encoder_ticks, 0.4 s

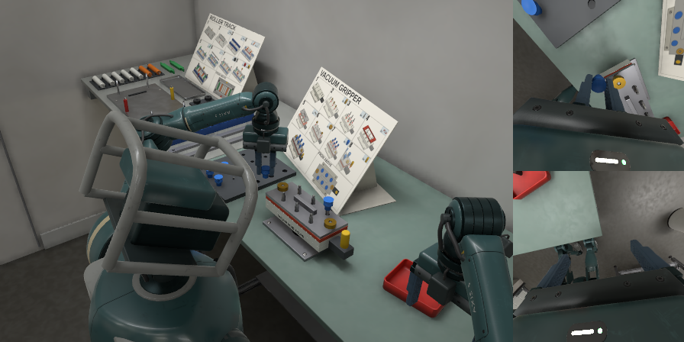R joints 125 59 -88 104 -63 115 -128, 375 -282 200, 0 0 -100, 0 -100 0, 110. L joints 115 57 -93 90 -76 107 -99, 464 329 136, 1 0 -100, 72 -70 0, 23. Torso joints 256. Base. Camera -160 -534 821, 48 69 -54, 82 -57 -1
3466,2714,1045,3234,1332,3356,593,110,3357,2693,987,3076,1182,3270,924,23,256,0,0,2048

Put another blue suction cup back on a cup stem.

3466,2714,1045,3234,1333,3356,593,110,3372,2559,996,3088,1244,3245,1076,14,256,0,0,2048
